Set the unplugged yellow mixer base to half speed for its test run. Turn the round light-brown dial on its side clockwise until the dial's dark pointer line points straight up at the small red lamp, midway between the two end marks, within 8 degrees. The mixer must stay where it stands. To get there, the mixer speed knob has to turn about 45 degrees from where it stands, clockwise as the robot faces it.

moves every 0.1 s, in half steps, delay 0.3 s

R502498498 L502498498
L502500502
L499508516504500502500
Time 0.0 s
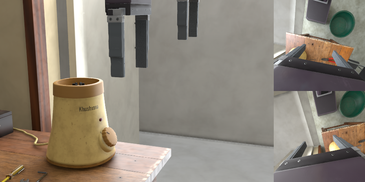C513 R537520497500600500465500406110e592432472 L499531422500600500464500407110e550438392

L495520538510500505500
L494532562516500507500
L492544586521500509500
L491554606527498512500
L492560622531496516500
L493564628533492518500
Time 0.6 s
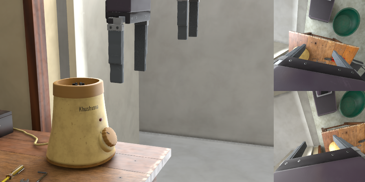C513 R537520497501600500465500406110e592432472 L498535429497600506464505407110e549440394

L495566626533486520500
L496566618533482522500
L495566604530480526500
L496564582528476528500
L496558560524474532500
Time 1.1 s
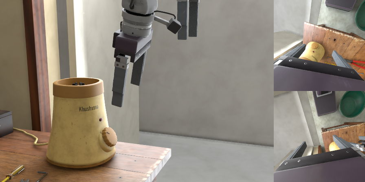C513 R537520497501600500465500406110e592432472 L496552460483594530468523408110e545449407

L495550538518474533500
L497544516512474535500
L498536496508476535500
L499528480504478534500
L500518472502482532500
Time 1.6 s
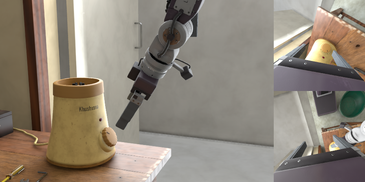C513 R537520497501600500465500406110e592432472 L494569480453578541479536409110e548464422

L502510468500484528500
L504504470500488524500
L503500478499492518500
L501498486499496512500
L501498492
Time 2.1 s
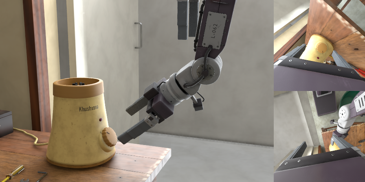C513 R537520497501600500465500406110e592432472 L494576476427560533486534407110e554476433

hold
hold
hold
hold
L502496496
hold
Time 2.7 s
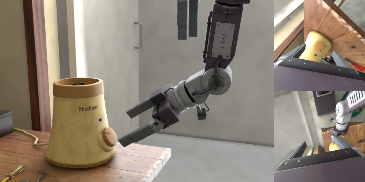C513 R537520497501600500465500406110e592432472 L494577473421553530487532406110e556480435

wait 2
L492506501500500502464
L482514505502500504500
L467522508502502506500
L461524511503504508500
L465520512503504508500
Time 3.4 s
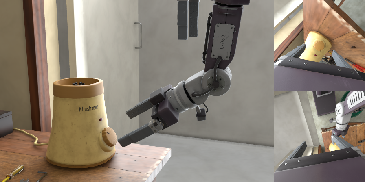C513 R537520497500600500465500406110e592432472 L493577473420552529486532406110e556480435

L473514508502504506500
L482510505
L490506501
hold
hold
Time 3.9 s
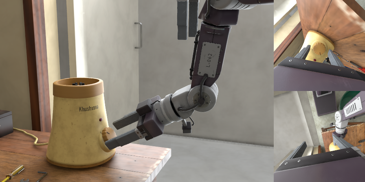C513 R537520497501600500465500406110e592432472 L484583476418547532482532407074e551491434

hold
L500498498500500500467
hold
L502498498
hold
hold
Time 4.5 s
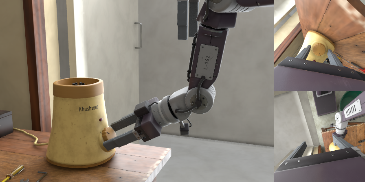C513 R537520497501600500465500406110e592432472 L483584476418547533482532407055e550492434

hold
L502498496494504504500
L502498496483508507500
L502498496471516512500
L502498496463522515500
L502498496457526519500
L500498496453528519500
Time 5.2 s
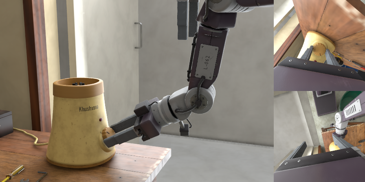C513 R537520497501600500465500406110e592432472 L483584477418547533478527406052e550492434

L502498496455526519500
L502498496459524517500
L502498496467518512500
L502498496477512508500
L502498496488506505500
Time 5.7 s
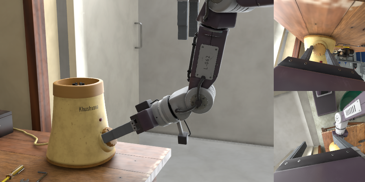C513 R537520497501600500465500406110e592432472 L483584477418547533456485411052e551492434

hold
L502498496500500500500
hold
hold
L500498498
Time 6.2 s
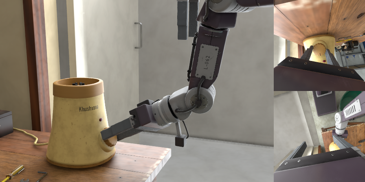C513 R537520497501600500465500406110e592432472 L483584477418547533449467421052e551492434

hold
hold
hold
hold
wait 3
L500498498500500500522
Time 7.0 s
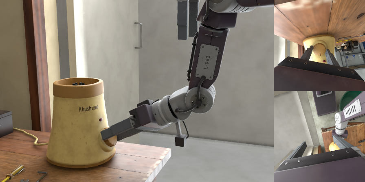C513 R537520497501600500465500406110e592432472 L483584477418547532449467420052e551492434

hold
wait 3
L508494495
L519488489502498496500
L531482486505496492500
L541474483507494488536
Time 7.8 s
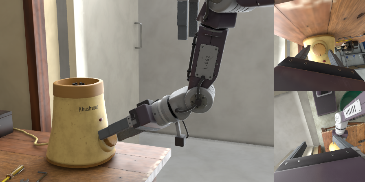C513 R537520497501600500465500406110e592432472 L483584477418547532449467420074e551492434

L550466479509492487500
L554456476509492485500
L552456475507492484500
L542462477507492486500
L529474484505494490500
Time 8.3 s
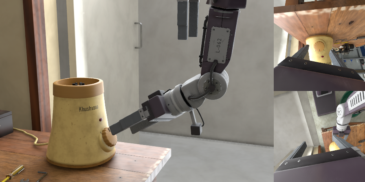C513 R537520497501600500465500406110e592432472 L493577473421553532450476417100e554482434

L517482489502496494500
L508490495
hold
hold
hold
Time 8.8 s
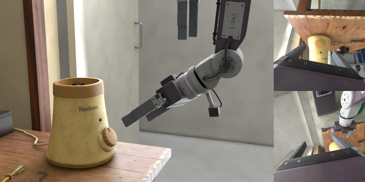C513 R537520497501600500465500406110e592432472 L502570468425558530453484413110e559469432

hold
hold
hold
hold
hold
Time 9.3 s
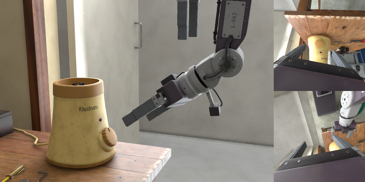C513 R537520497501600500465500406110e592432472 L502570469425559530453484413110e560468432

hold
hold
hold
hold
hold
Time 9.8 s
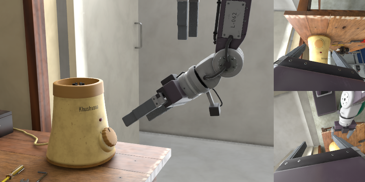C513 R537520497501600500465500406110e592432472 L502570469425559530453484413110e560468432

done
